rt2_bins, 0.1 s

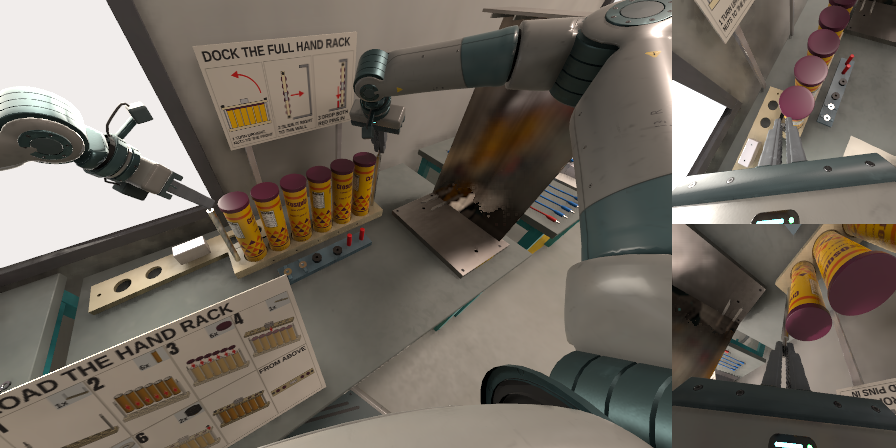R 740 -283 275, 41 -33 -85, 62 79 -1, 7. L 583 203 275, 38 -32 -87, -64 -76 1, 7. Base. Camera 135 -15 624, 66 -14 -73, -21 -98 0

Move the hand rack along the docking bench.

0 128 128 128 128 128 128 183 128 128 128 128 128 128 183 128 128 128
